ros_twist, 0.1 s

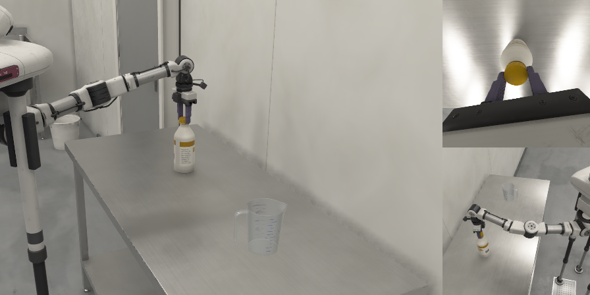R 814 -392 230, 1 0 -100, -55 -83 -1, 42. Camera -1137 -1161 899, 89 28 -35, 31 -95 3

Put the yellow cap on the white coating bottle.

twist: {linear: {x: -0.004, y: 0.011, z: 0.020}, angular: {x: 0.00, y: 0.00, z: 0.00}}
gripper: {position: 0.033}
